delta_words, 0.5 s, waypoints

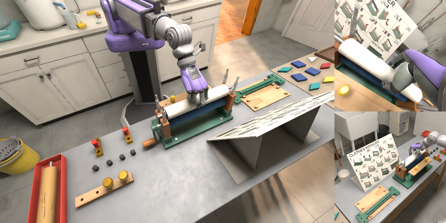R 85 420 410, 0 100 0, 44 0 -90, 40, tips 15 19 122, 24 74 123, 6 74 123, -8 29 64, -17 31 56. Base. Camera 586, -6 76 65, 100 7 0

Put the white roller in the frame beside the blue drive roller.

R down 6 near 1 close 15t503540483i499481496m499475490r499501499l500500501
